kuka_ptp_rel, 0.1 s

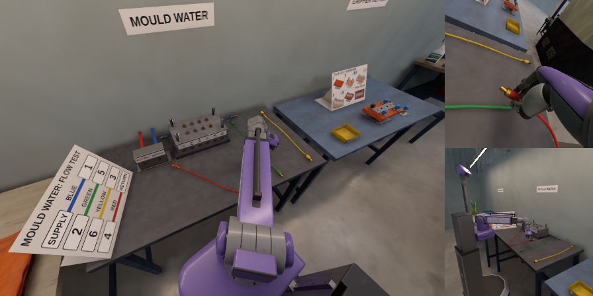R joints 46 87 33 -35 -77 89, 372 -476 101, 12 -5 -99, -62 -79 -4, 11, tips 16 35 122, 23 62 123, 7 59 123, -8 29 64, -17 31 56. Torso joints 710. Base. Camera 18 122 808, 53 -40 -75, -60 -80 0

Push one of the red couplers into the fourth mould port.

PTP_REL {A1 -2.70, A2 0.01, A3 -3.5, A4 0.55, A5 -0.26, A6 0.27}
GRIP(0.0)
